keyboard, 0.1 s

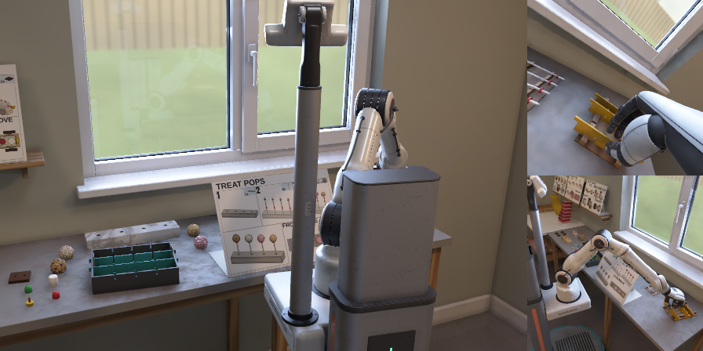R 414 761 2035, -2 99 10, -12 -10 99, 14, tips 21 49 177, 34 84 178, 9 84 178, -14 57 94, -30 55 85. Base. Camera 832, 0 30 95, 100 -2 0

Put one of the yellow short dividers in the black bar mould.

> f3 x1
